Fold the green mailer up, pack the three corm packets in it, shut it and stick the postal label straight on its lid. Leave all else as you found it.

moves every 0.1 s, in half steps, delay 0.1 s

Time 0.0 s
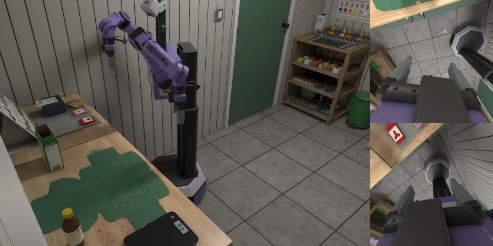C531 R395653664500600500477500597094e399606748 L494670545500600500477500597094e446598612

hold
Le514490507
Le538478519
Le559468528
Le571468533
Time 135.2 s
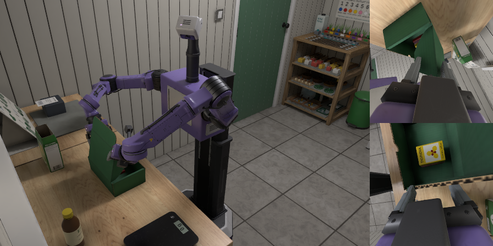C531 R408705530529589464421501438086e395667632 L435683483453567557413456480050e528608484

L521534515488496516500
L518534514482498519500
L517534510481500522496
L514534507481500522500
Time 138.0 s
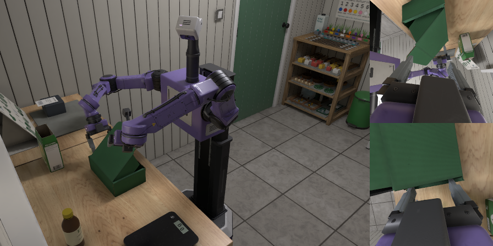C531 R408705530529589465421501438086e395667632 L440661484463569563407471477094e530605488

R492490500501496502500 L406460637465504540500
R488488503 L410486626468504535500
R491488505 L419506609474502528500
R493494506 L434516586486502518500
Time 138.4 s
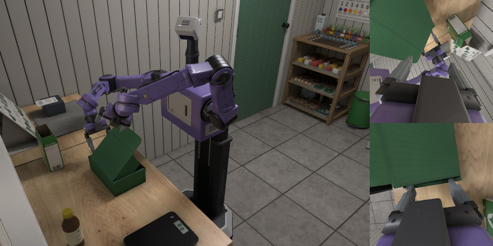C531 R407703530529589466423501437086e395666632 L423654506449571549416447489094e530596502

L450518567
L469514539
L486508516500500500500
hold
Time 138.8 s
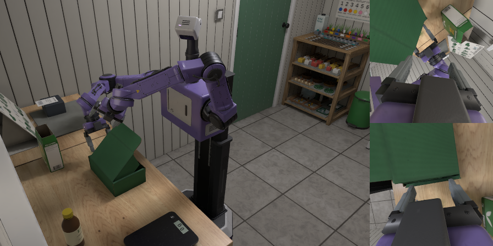C531 R406703531529589465422501437086e395666632 L415656517446570547419442492094e524595508

hold
hold
hold
hold
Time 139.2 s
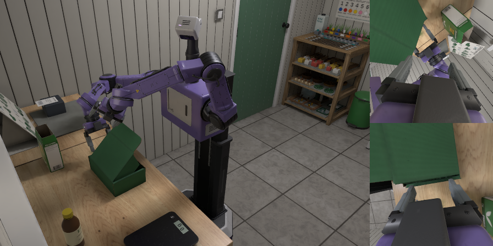C531 R406703531529589465422500437086e395665632 L415656517446570547419443492094e524595508

R502500501 L500500500
R503500503 L502498501
hold
hold
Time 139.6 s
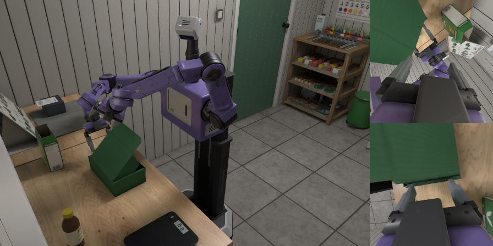C531 R407703531529589465422500437086e395665633 L415656517446570547419443492094e524595508

hold
R502504499 L523522517
R504508499 L544542534e532488510
R504514499 L560562546
